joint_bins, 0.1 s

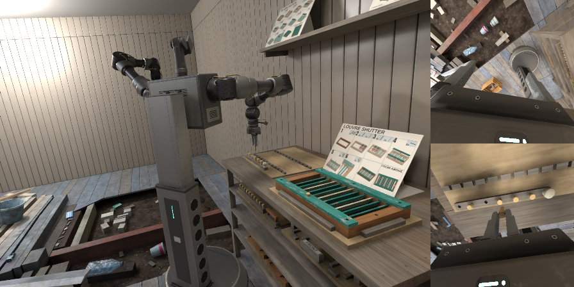R joints 89 31 -112 114 -70 -10 31, 446 -216 144, 0 0 -100, -64 -77 0, 16. L joints 2 129 7 123 -73 37 130, 335 493 468, 0 0 -100, 0 -100 0, 110. Torso joints 885. Base. Camera -1005 -881 560, 80 54 -24, 54 -84 -11

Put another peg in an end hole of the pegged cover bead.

128 141 126 131 129 126 118 0 128 128 128 128 128 128 128 255 129 128 128 128
